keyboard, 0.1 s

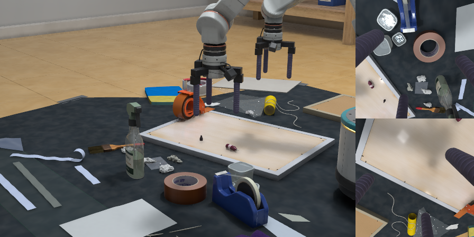R 340 472 1942, 0 100 0, -78 0 -63, 116. L 101 460 1491, 0 100 0, -78 0 -63, 116. Camera 753, 0 31 95, 100 1 0

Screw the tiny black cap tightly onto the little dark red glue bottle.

R> x5
